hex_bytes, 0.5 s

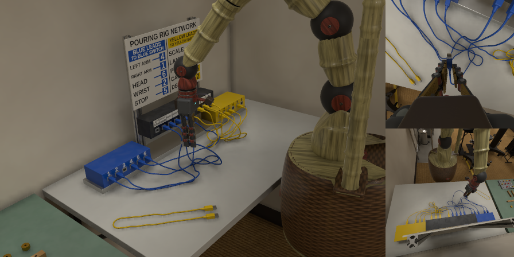R -45 707 1328, 1 100 0, 34 0 94, 14. Base. Camera 864, -2 44 90, 100 6 0

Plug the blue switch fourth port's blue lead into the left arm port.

AD8996810801807B7BF0F800800800
